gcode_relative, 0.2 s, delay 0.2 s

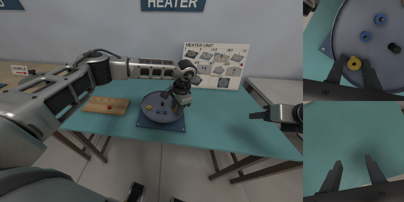R 450 -300 955, 57 4 -82, 6 -100 0, 45. L 467 4 879, 0 0 -100, 82 57 0, 34. Base. Head 17 44. Camera 118 24 1258, 69 21 -70, 29 -96 0

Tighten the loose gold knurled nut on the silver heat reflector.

T1 G91 G1 X0.0 Y0.0 Z0.0 A0.0 B0.0 C0.0 S45.8
T2 G91 G1 X-0.1 Y-0.6 Z0.1 A0.0 B0.0 C21.4 S33.7
